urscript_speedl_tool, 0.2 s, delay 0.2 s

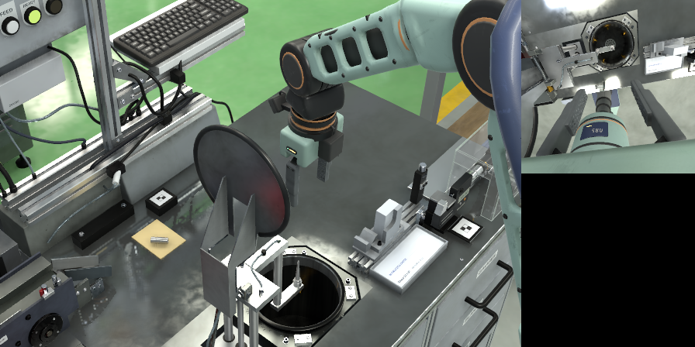R 72 803 856, -1 100 2, 66 -1 75, 62. Camera 1105, 0 67 74, 100 0 0

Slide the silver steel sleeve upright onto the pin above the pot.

speedl(in_tool([0.123, 0.063, 0.147, -0.40, 0.57, -0.14]), a=5)
rq_move(186)
